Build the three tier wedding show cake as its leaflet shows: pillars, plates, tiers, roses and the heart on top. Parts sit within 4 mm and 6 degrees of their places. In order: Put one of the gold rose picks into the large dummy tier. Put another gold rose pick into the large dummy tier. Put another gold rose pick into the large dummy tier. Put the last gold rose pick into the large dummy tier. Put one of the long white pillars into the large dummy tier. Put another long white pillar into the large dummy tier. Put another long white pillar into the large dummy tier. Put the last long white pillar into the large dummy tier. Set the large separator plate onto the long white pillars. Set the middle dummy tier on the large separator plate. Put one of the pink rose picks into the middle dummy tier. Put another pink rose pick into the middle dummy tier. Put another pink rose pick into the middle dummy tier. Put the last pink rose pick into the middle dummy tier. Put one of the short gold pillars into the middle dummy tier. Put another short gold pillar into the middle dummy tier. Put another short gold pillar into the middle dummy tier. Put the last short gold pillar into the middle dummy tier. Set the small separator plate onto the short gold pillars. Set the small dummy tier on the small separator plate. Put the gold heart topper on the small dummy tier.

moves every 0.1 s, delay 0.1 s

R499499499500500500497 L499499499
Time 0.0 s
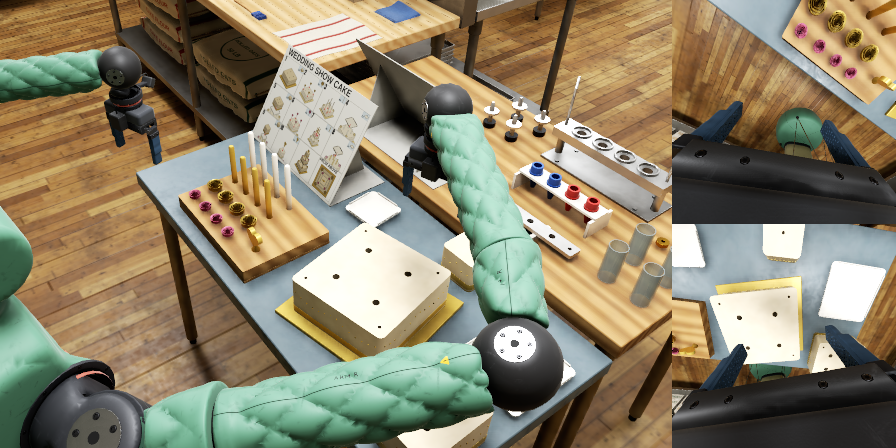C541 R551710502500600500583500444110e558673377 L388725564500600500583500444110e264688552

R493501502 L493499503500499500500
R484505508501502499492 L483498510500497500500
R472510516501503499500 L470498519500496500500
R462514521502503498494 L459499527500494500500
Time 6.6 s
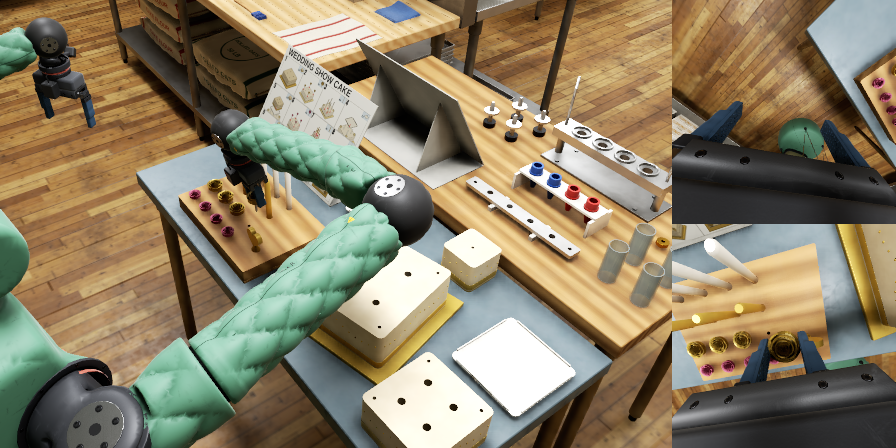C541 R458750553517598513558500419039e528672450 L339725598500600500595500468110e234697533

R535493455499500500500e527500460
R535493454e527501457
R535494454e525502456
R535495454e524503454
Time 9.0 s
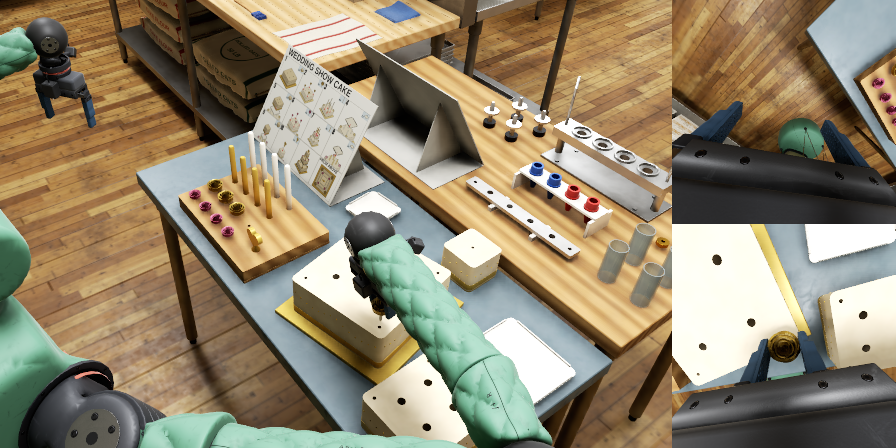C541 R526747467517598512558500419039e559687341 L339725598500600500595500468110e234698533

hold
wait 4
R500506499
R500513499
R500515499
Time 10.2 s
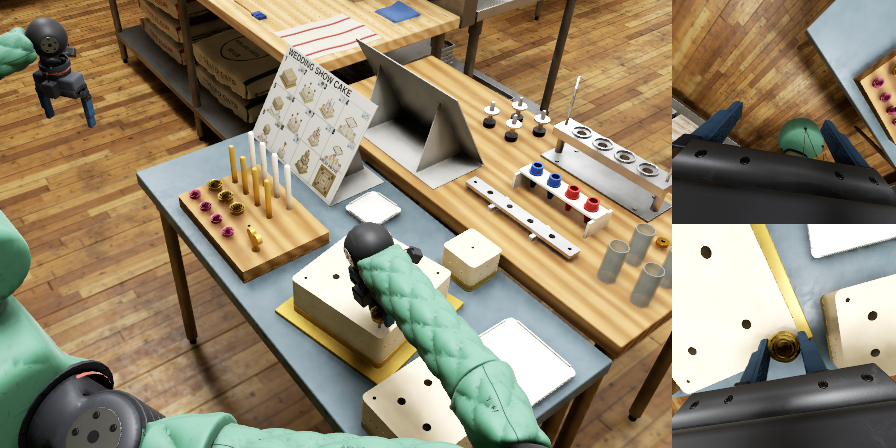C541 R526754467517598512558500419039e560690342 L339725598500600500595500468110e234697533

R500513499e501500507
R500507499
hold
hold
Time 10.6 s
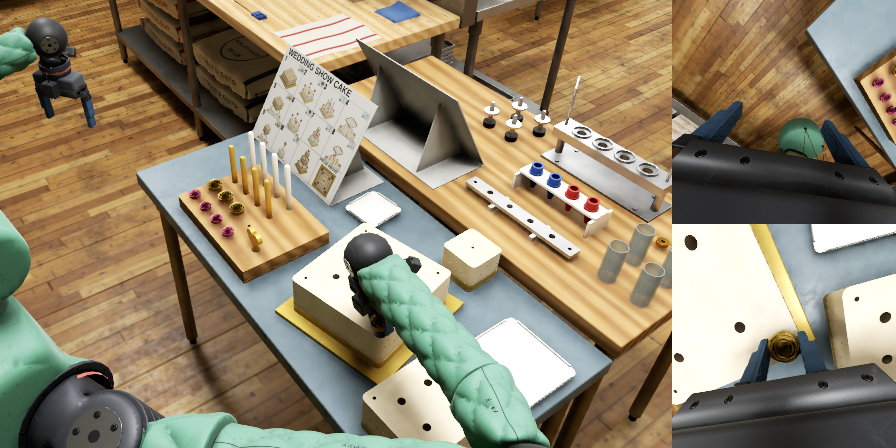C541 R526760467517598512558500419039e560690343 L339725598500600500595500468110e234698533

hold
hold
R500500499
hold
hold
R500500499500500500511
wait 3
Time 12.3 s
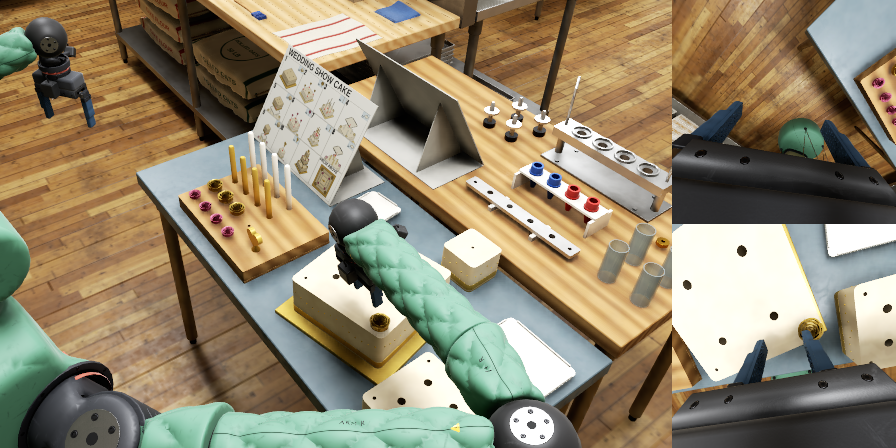C541 R518747478517598512558500419050e560682357 L339725598500600500595500468110e234697533

R463504545
R465504543e492492567
R464504544e489493567
R463504545e486494567
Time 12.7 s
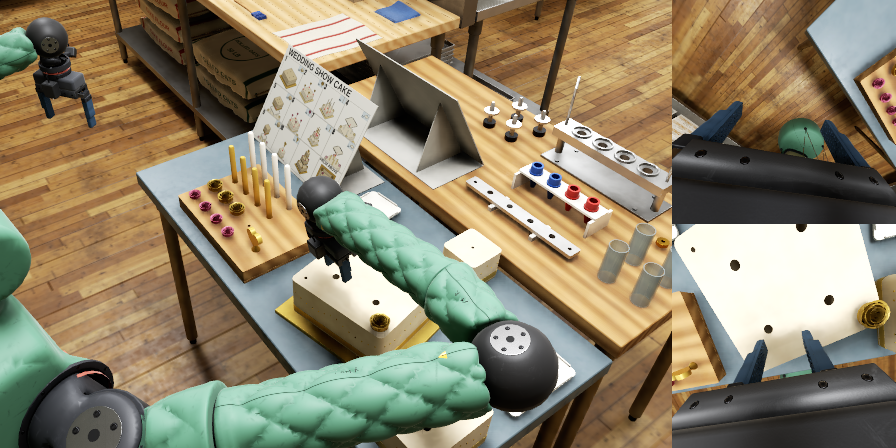C541 R503750496517598511558499419050e559677383 L339725598500600500595500468110e234698533

R463505545e484498565
R465504545e481498563
R465504544e479502561
R464504544e477502559
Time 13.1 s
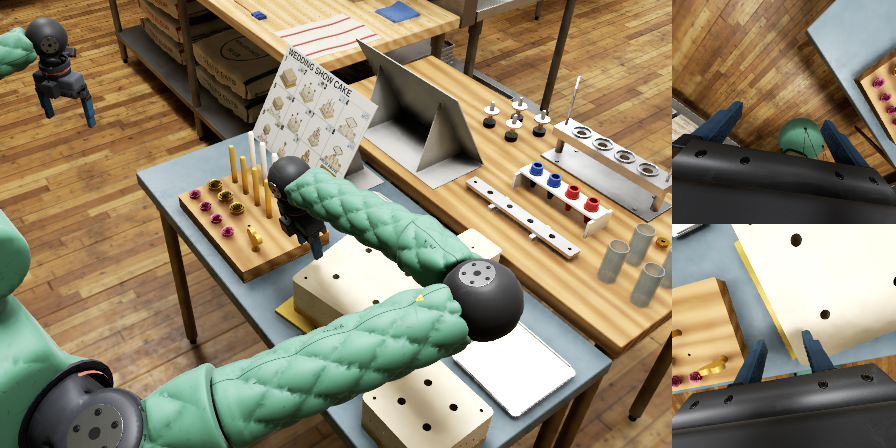C541 R488752516517598511558499419050e552675409 L339725598500600500595500468110e234698533

R464505543e474503558
R465504544
R464504545
R464504544
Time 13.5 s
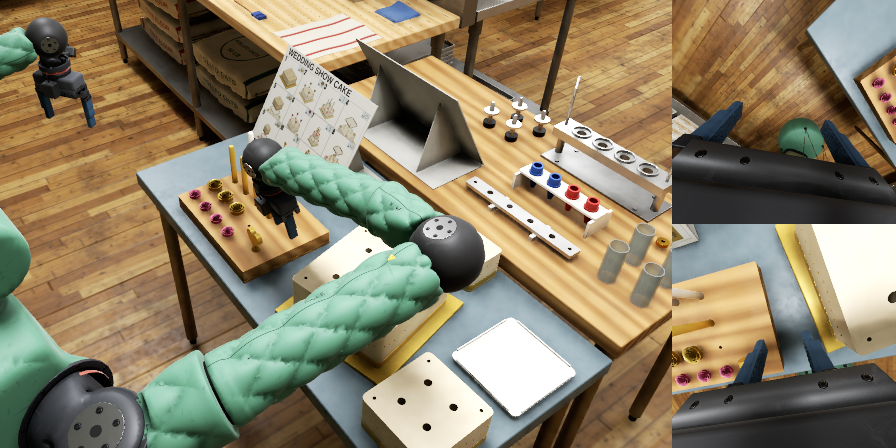C541 R473754534517598511558499419050e542675432 L339725598500600500595500468110e234697533

R465504544
R464504544e464508549
R464504544501499500500e461507548
R464503545
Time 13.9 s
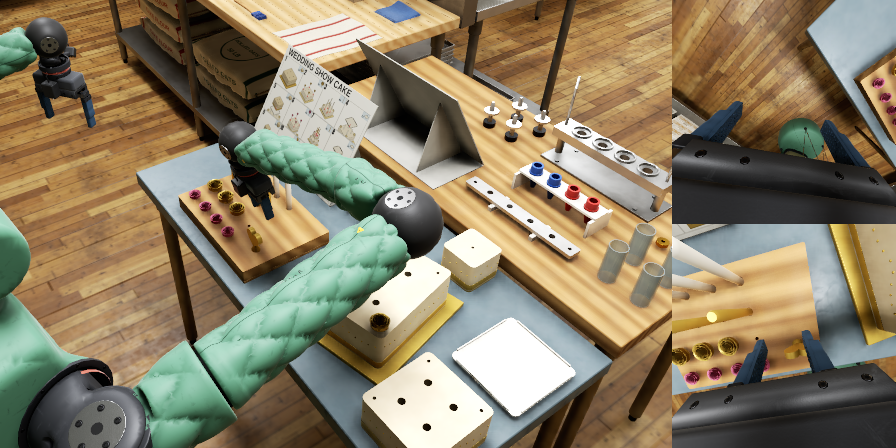C541 R456757555517598511558499419050e525677456 L339725598500600500595500468110e234697533

R466507542
R468514540
R477520530
R487523516
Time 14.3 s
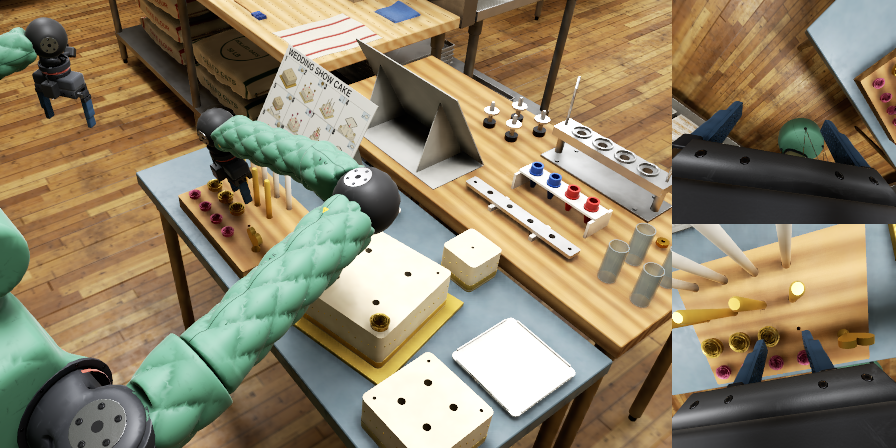C541 R443761571517598511559499419050e513681468 L339725598500600500595500468110e234697533

R496518505
R500509499
R501500498501500500500
hold
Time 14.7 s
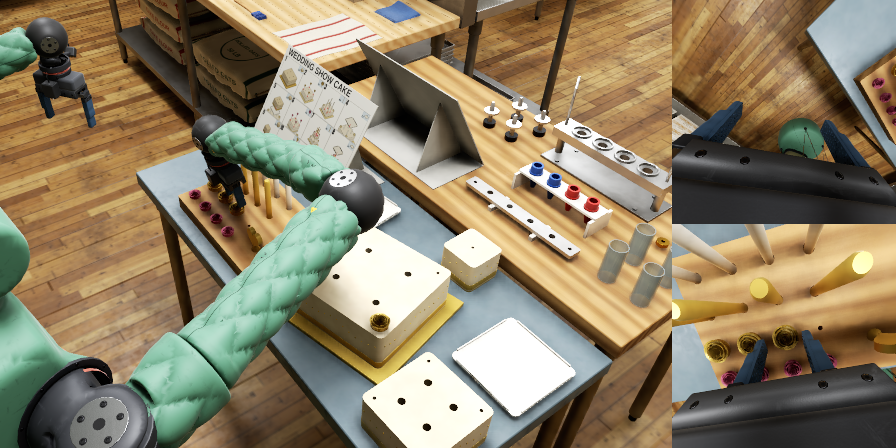C541 R440768576517598512559500419050e509686473 L339725598500600500595500468110e234697533

hold
hold
R500511499
R501522499
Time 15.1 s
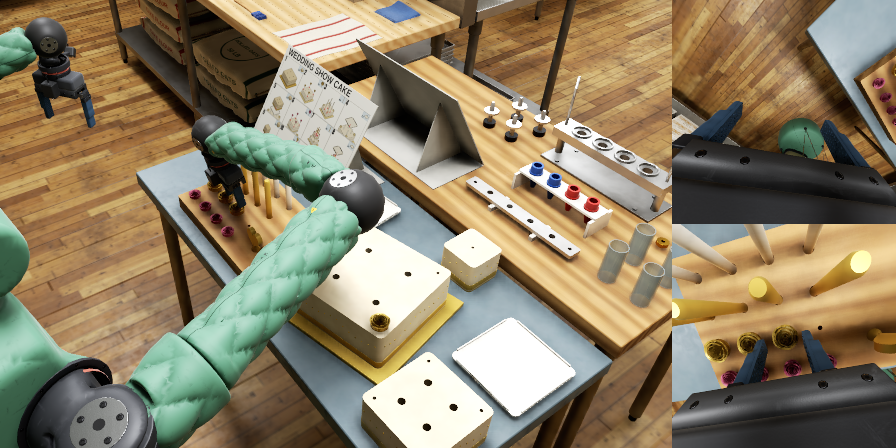C541 R440768576517598512559500419050e509686472 L339725598500600500595500468110e234697533

R501525499
R501518500
R500509499
hold
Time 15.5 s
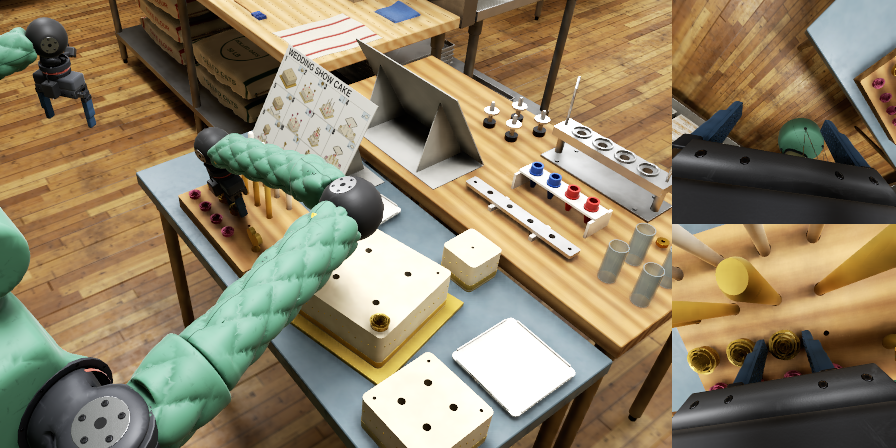C541 R440777576517598512559500419050e509691474 L339725598500600500595500468110e234697533

hold
R500498498500500500481
hold
hold
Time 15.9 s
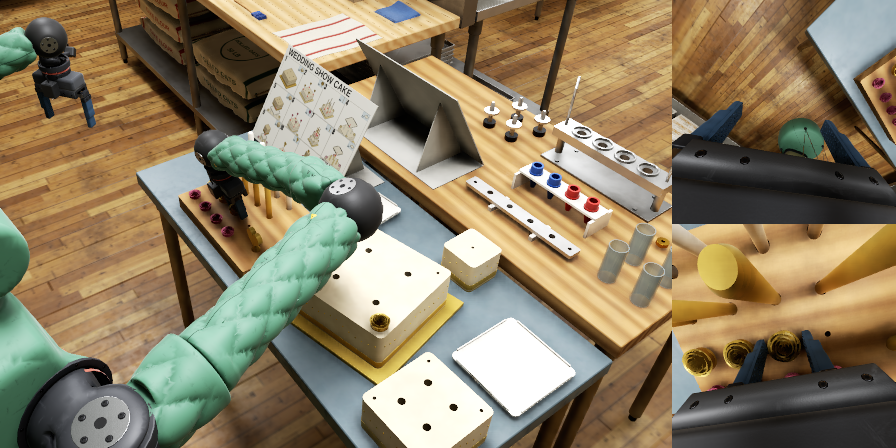C541 R440778576517598512559500419050e509691474 L339725598500600500595500468110e234697533

hold
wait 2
R500496499
R500486499
R500473499
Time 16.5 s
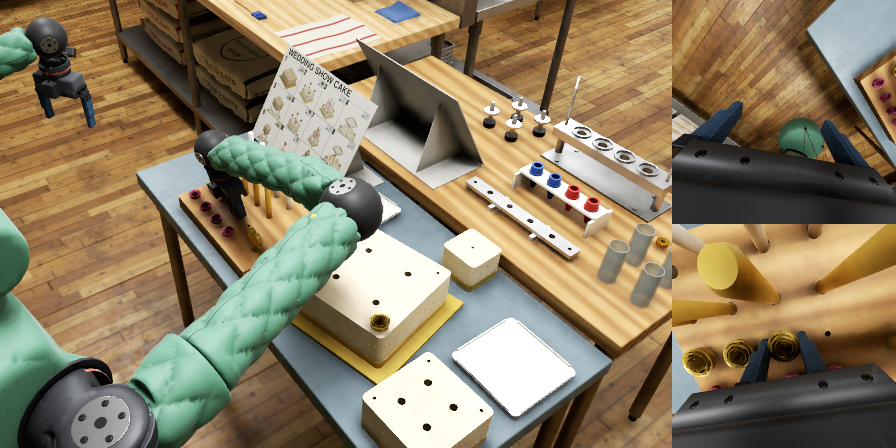C541 R440777576517598512559500419039e509690474 L339725598500600500595500468110e234697533

R501457499
R501446498e496475498
R503441497
R506442495
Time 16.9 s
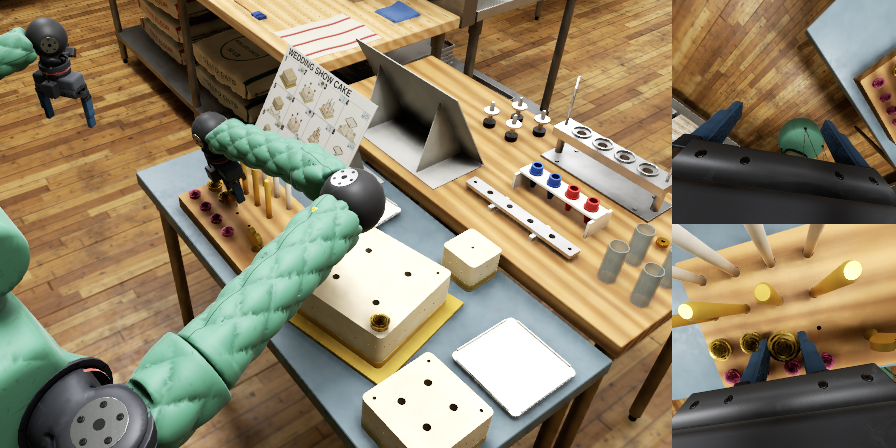C541 R440763576517598512559500419039e509683472 L339725598500600500595500468110e234697533

R515445490
R526452484
R537466477
R546478472
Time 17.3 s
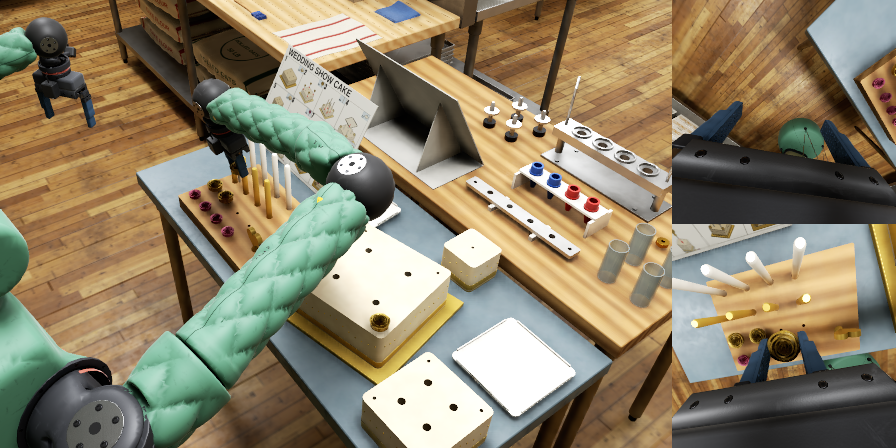C541 R448739572517598512559500419039e517670462 L339725598500600500595500468110e235697533

R550490469e532500467
R551496469e531502466
R549499470e529505467
R549500470e528506466
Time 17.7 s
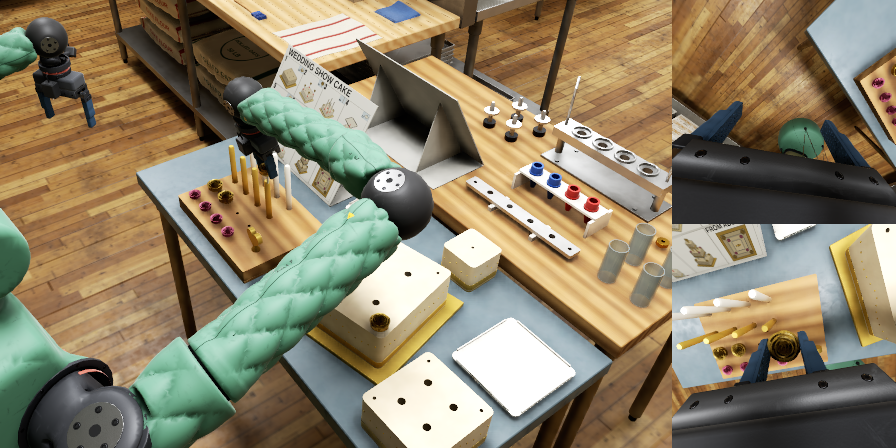C541 R465736561517598513559500419039e528669449 L339725598500600500595500468110e234697533

R551501469e528508464
R551500469e526508463
R550500469e523508464
R549500470e521507464
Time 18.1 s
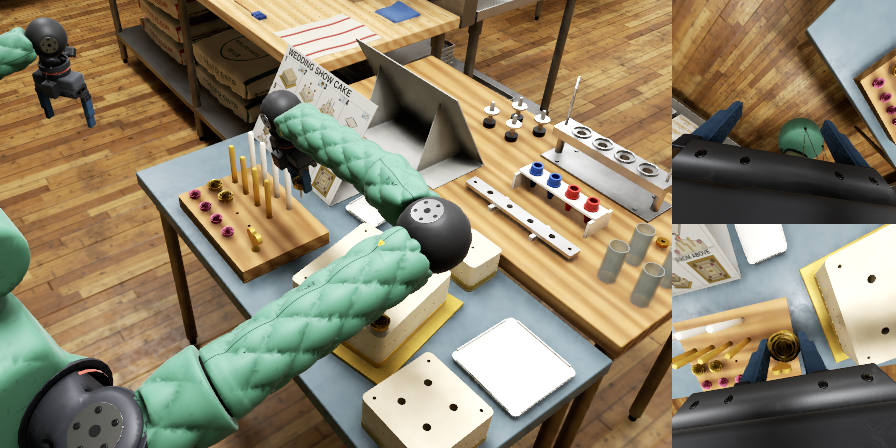C541 R486737549517598512559500419039e540671432 L339725598500600500595500468110e234697532

R550500469e520509464
R550500470e519509463
R550500470e517509463
R551501469e516510462
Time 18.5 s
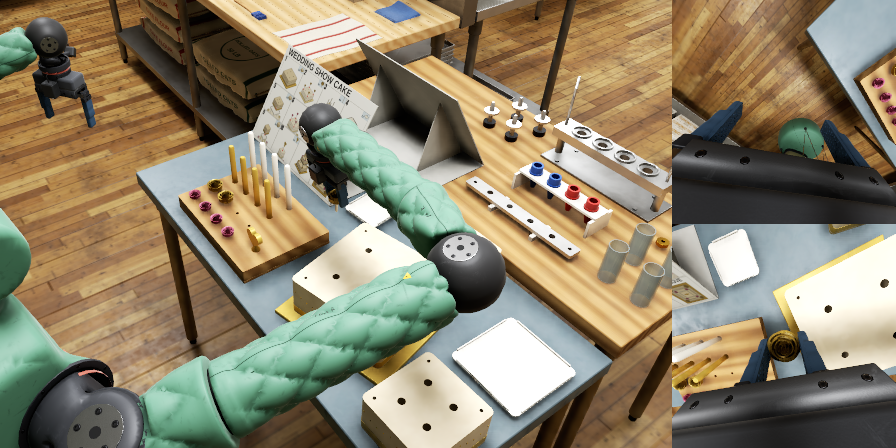C541 R506737537517598512559500419039e549673415 L339725598500600500595500468110e234697532

R549500469e514510463
R551500469e512509464
R551500469
R550500469
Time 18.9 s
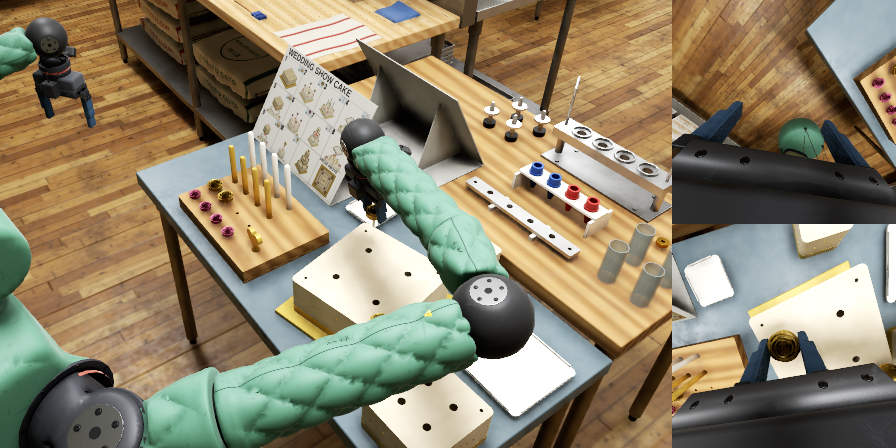C541 R527738525517598512559500419039e556676397 L339725598500600500595500468110e234697532

R550500469
R549501470e506508469
R547507471
R541513475
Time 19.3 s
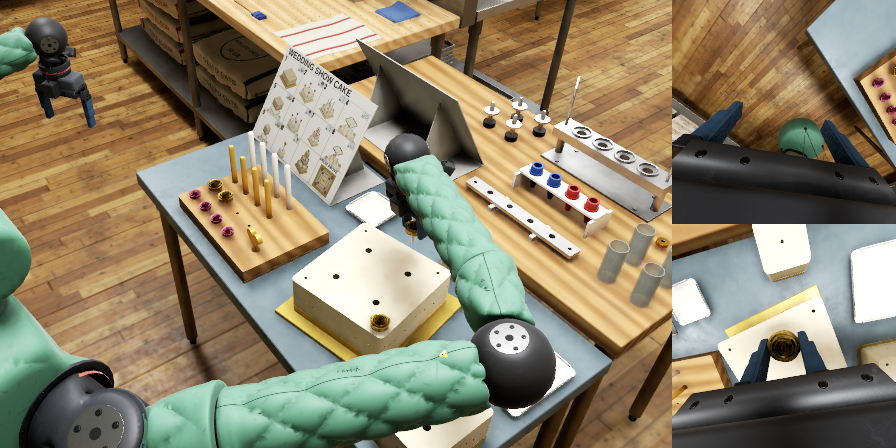C541 R548739513517598512559500419039e560680380 L339725598500600500595500468110e234698532

R528520483
R513521492
R503514497
hold
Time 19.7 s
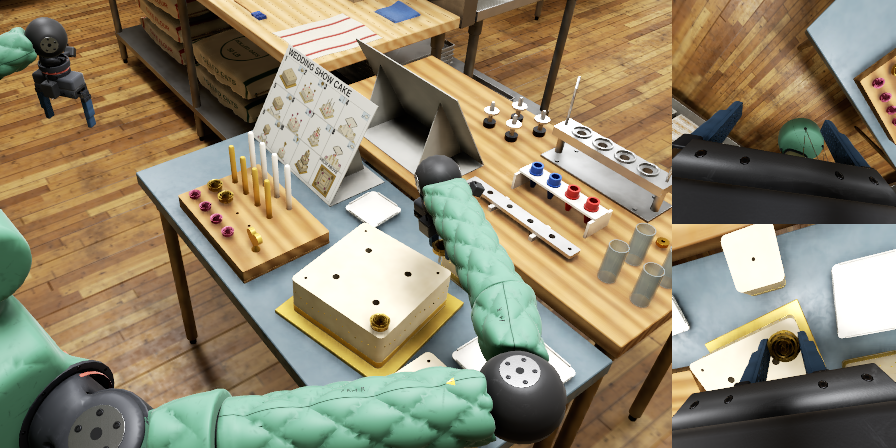C541 R560747506517598512559500419039e561685373 L339725598500600500595500468110e234698532

hold
hold
hold
hold
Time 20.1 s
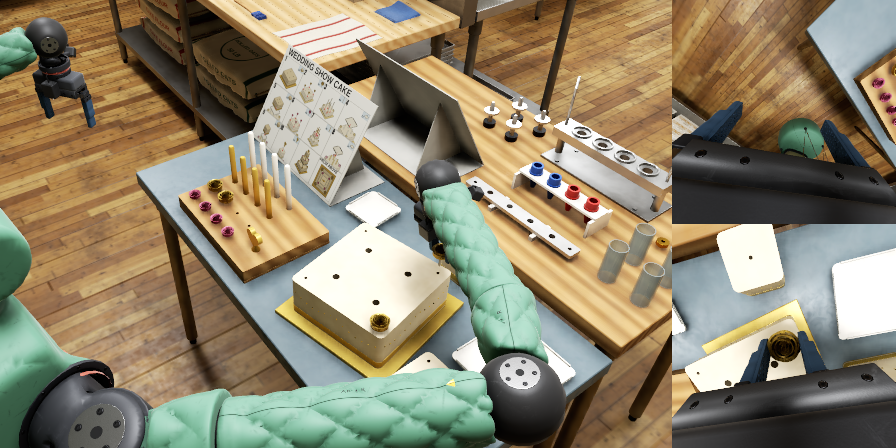C541 R560747506517598512559500419039e561685372 L339725598500600500595500468110e234698532

R500507499
R499513499
R499515499
R500513499e500503507
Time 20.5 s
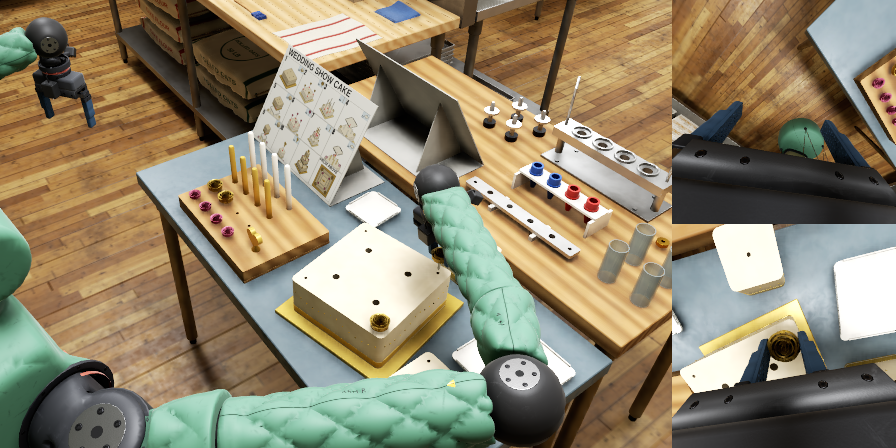C541 R560751506517598512559500419039e561686373 L339725598500600500595500468110e234698532

R500513498
R500514498
R500516499
R501513499
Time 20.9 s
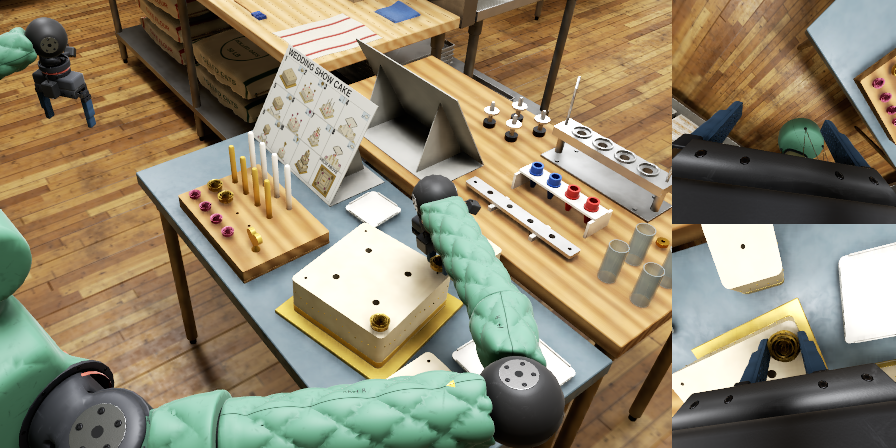C541 R560757506517598512559500419039e561688373 L339725598500600500595500468110e234698532

R500507499
R500502498
hold
hold
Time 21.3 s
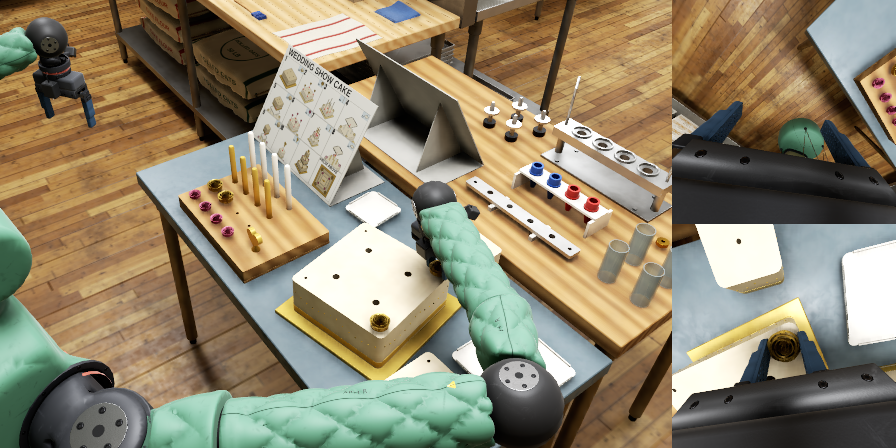C541 R560760506517598512559500419039e562689373 L339725598500600500595500468110e234698532

R500499499501500500511
hold
hold
hold
R501497499
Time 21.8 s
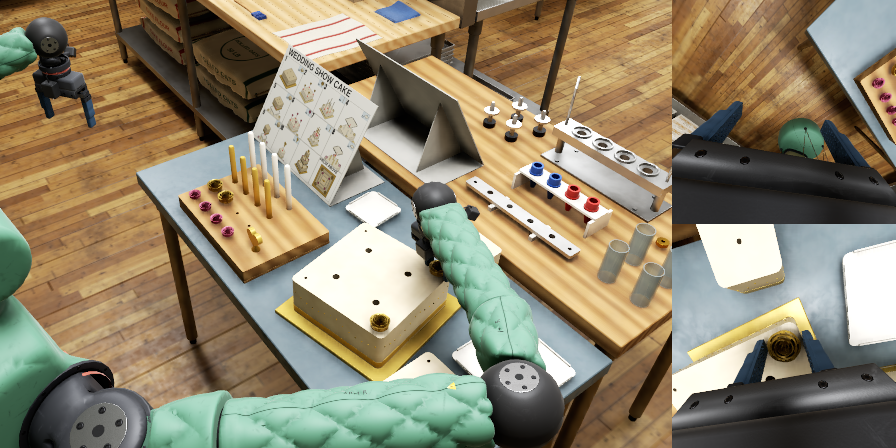C541 R560760506517598513559500419050e562690373 L339725598500600500595500468110e234698532

R501486499
R498474500
R488465506
R476464514e496483523
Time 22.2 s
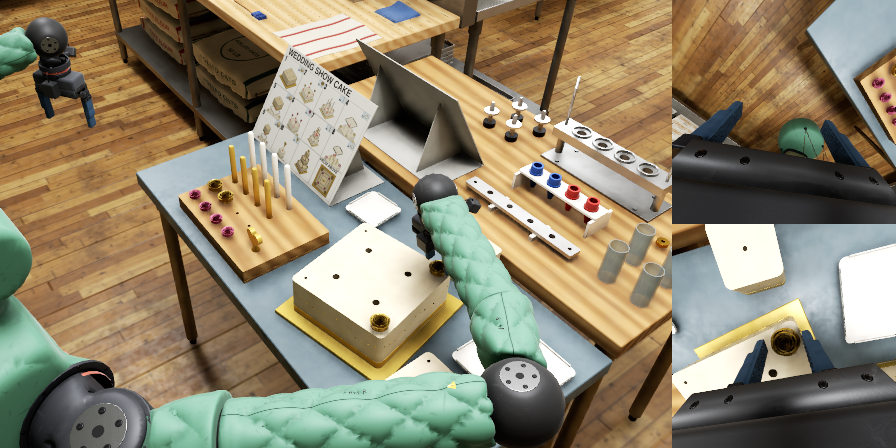C541 R559754506517598513559500419050e561688373 L339725598500600500595500468110e234698532

R463475523e495485534
R456490528e494490542
R451499530e492493548
R452498530
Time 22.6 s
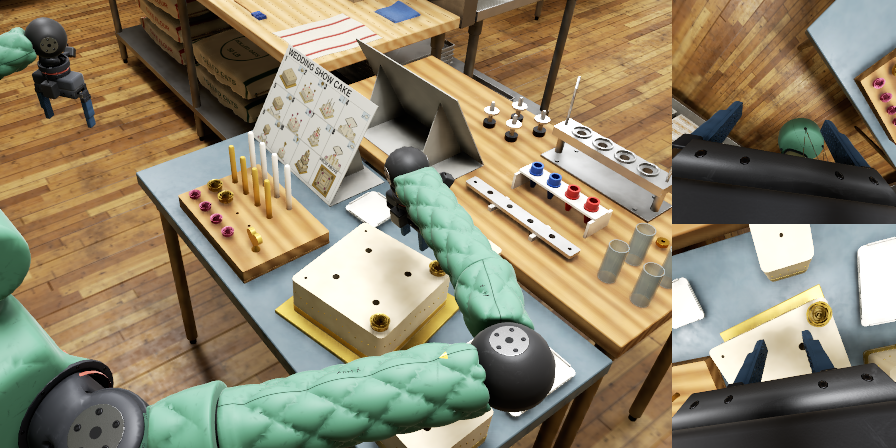C541 R544746516517598513559500419050e560682383 L339725598500600500595500468110e234697532

R450498530
R451498530
R451498530e485496551
R452498530e483495550
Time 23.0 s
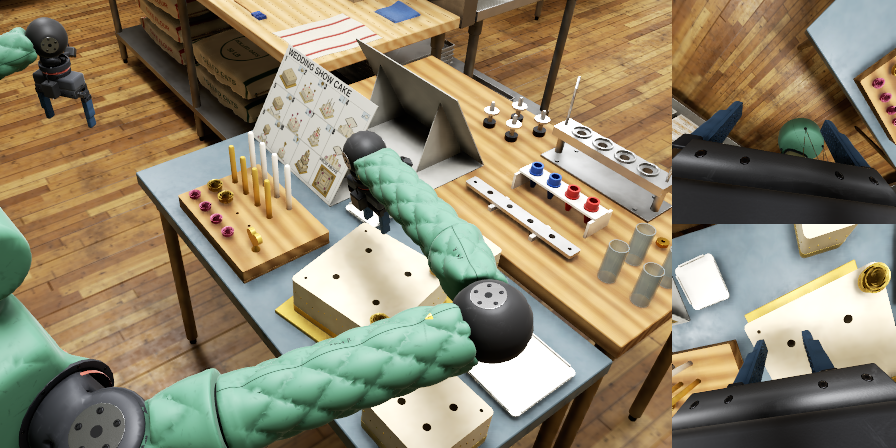C541 R524746529517598513559500419050e556679400 L339725598500600500595500468110e234697532

R450498530500500501500e481496551
R452498530e480499550
R452498530e478499550
R451498530e475498550
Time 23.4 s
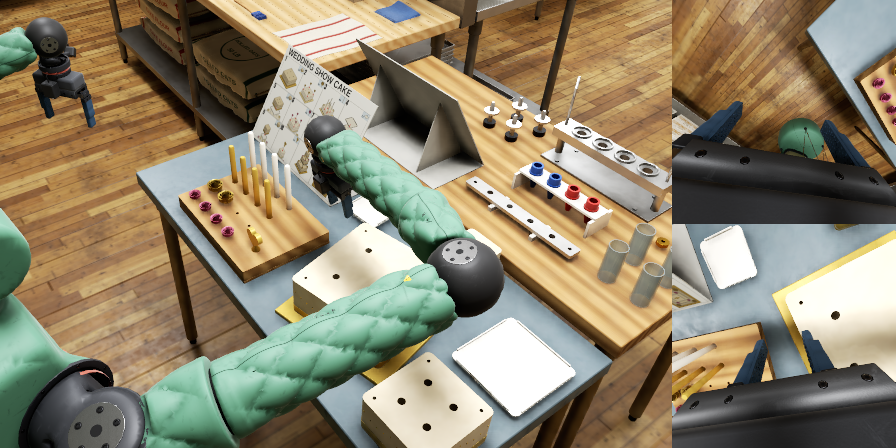C541 R501745544517598512559500419050e547676423 L339725598500600500595500468110e234697532

R451498529e474500548
R452497530
R452498530
R451498530
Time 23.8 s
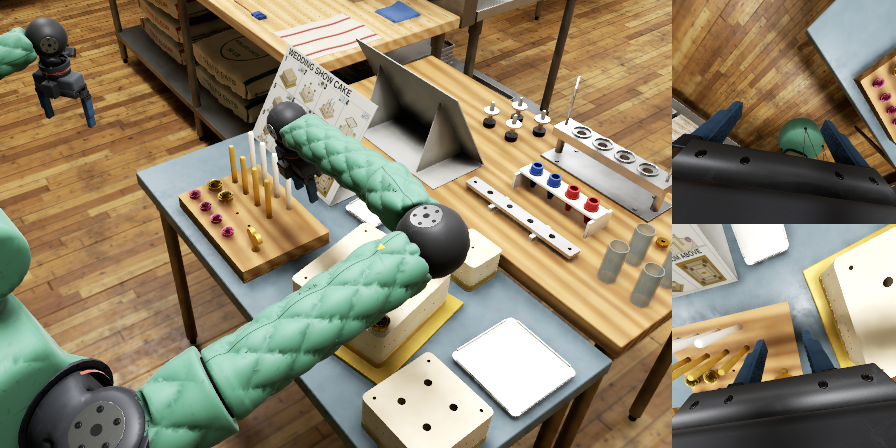C541 R483745555517598512559500419050e539675436 L339725598500600500595500468110e234697533

R452498529
R452497530e462502546
R451497530e459502546
R452498530e458504544
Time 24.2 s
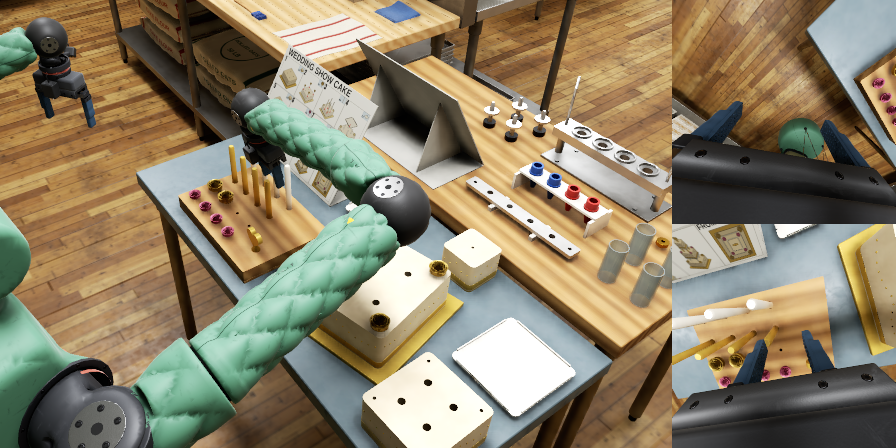C541 R463745568517598512559500419050e526675454 L339725598500600500595500468110e234697533

R451500530
R452504530
R456514527
R459525525
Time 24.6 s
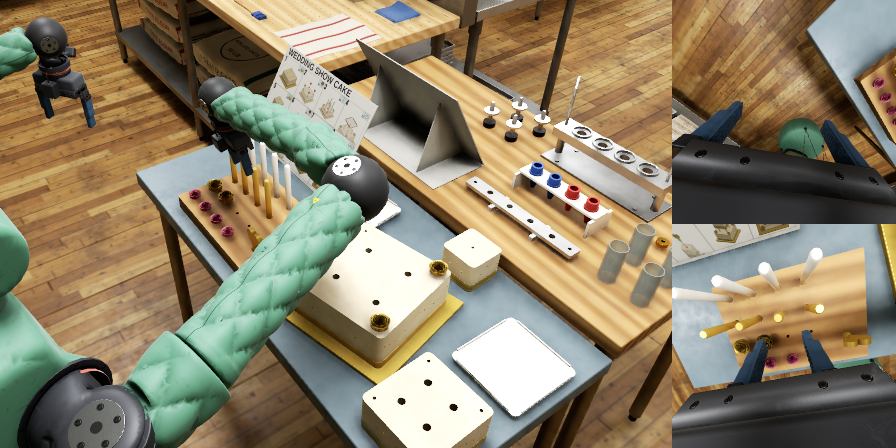C541 R443746581517598512559500419050e510676469 L339725598500600500595500468110e234697533

R471537518
R481544511
R492539504
R497528500
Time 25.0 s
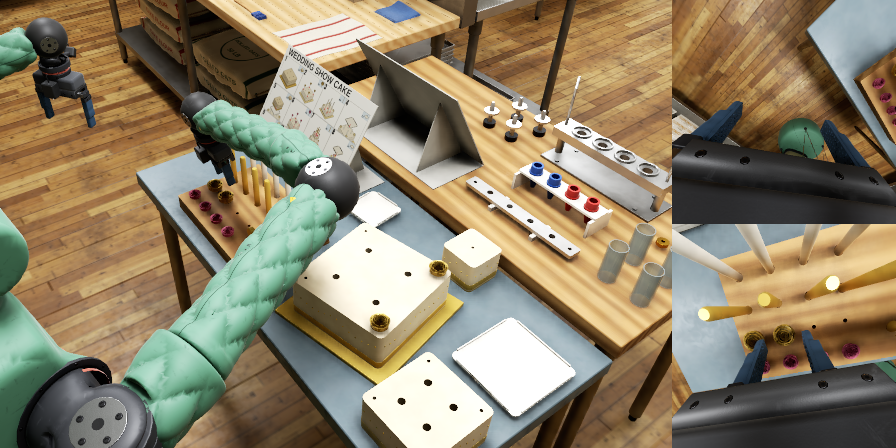C541 R432762588517598512559500419050e498684480 L339725598500600500595500468110e235697533

R499514499
hold
hold
hold
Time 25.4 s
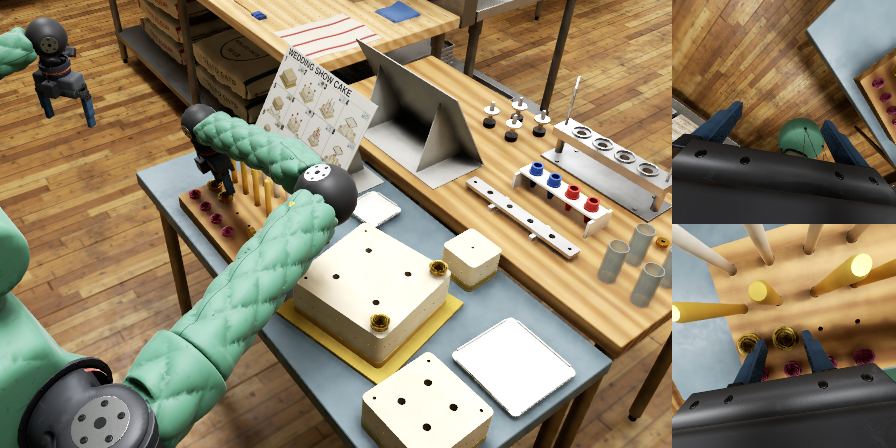C541 R431768588517598513559500419050e497689481 L339725598500600500595500468110e234697533

hold
hold
R501498498
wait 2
R500498499
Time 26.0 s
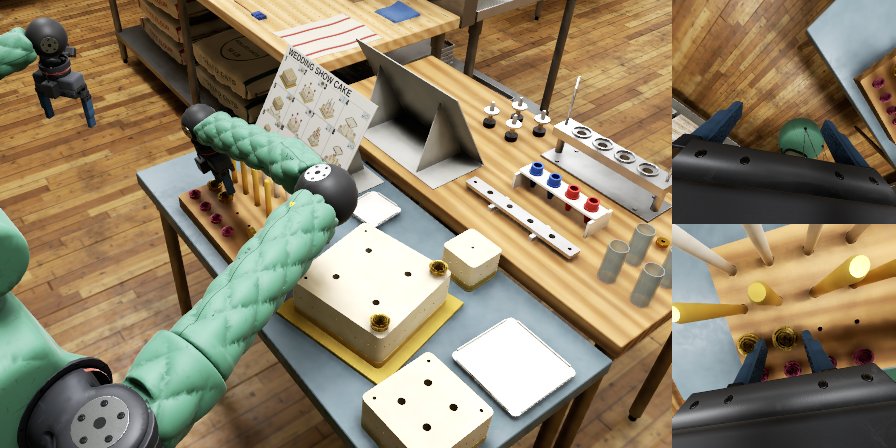C541 R432768588517598513559500419050e498689481 L339725598500600500595500468110e234697533

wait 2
R500505498
R500512498
R500518498
R501518499
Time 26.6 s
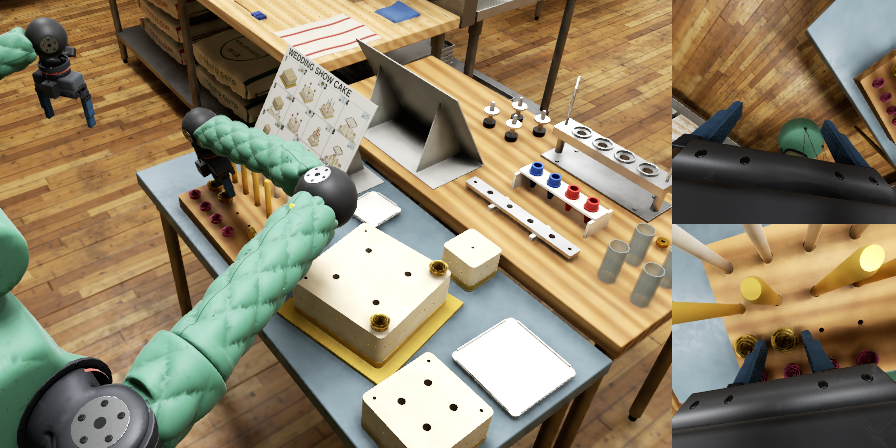C541 R432772588517598512559500419050e498690481 L339725598500600500595500468110e234697533

R501516499
R500510499
R500504499
hold
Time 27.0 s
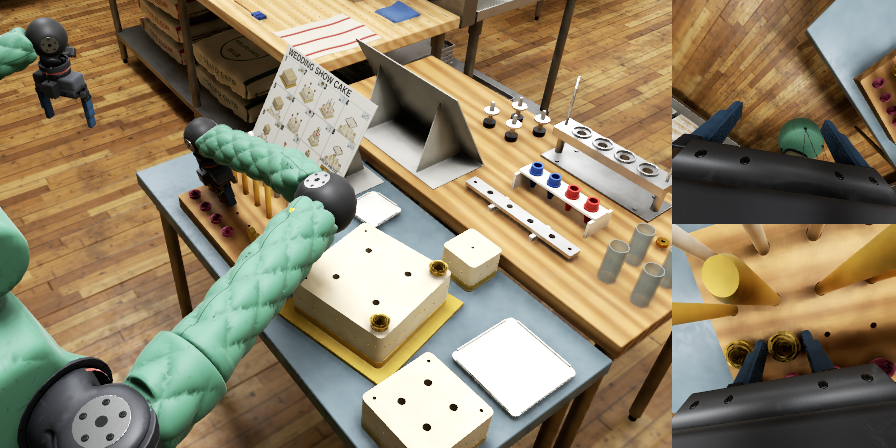C541 R431778588516598512559500419050e497694482 L339725598500600500595500468110e234697533

hold
R500498498500501500481
hold
hold
hold
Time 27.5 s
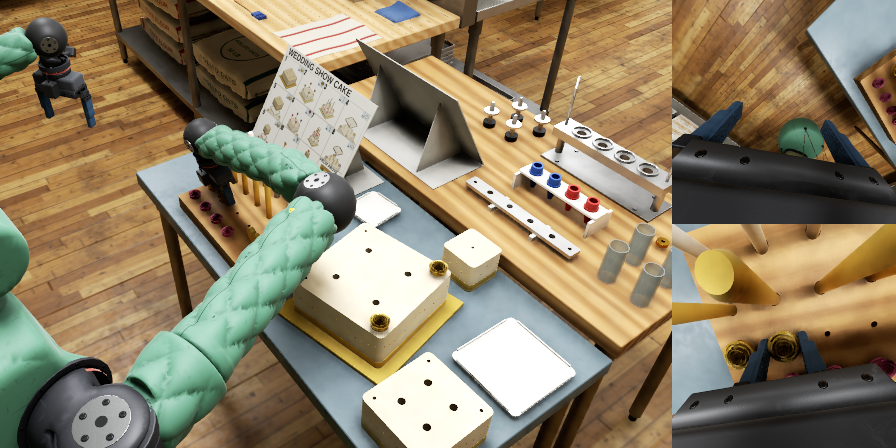C541 R431778588517598512558500419039e497694482 L339725598500600500595500468110e234697533

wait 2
R501492499
R501481499
R502467496
R504455492e500478497
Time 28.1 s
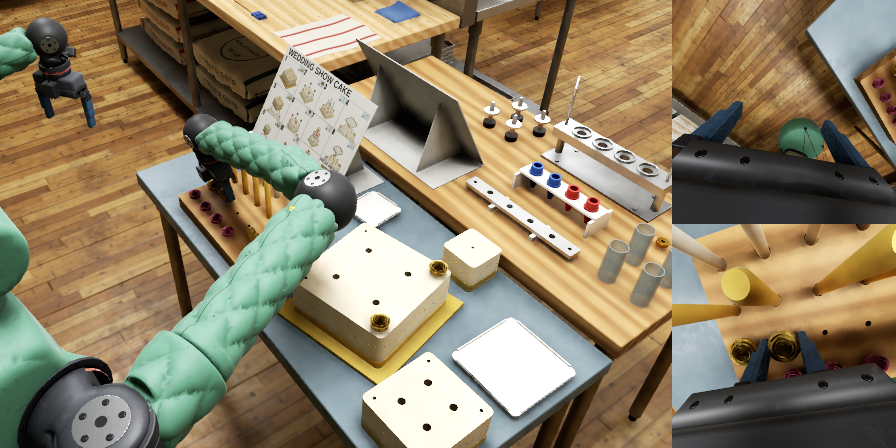C541 R432773588517598512558500419039e497693482 L339725598500600500595500468110e234697533

R511456481
R519464468
R528478457
R531484453499500500500
